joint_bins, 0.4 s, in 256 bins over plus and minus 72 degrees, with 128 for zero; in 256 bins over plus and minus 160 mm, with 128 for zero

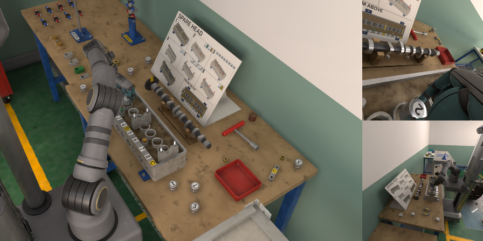R joints -40 50 40 62 -56 104 135, 370 365 131, 0 0 -100, 50 -87 0, 14, tips 12 21 104, 13 57 105, 6 38 53. Torso joints 488. Base. Camera -53 -627 1101, 39 58 -72, 84 -55 2

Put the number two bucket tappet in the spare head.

128 129 127 128 128 127 129 2 128 128 128 128 128 128 128 128 128 128 128 128 128
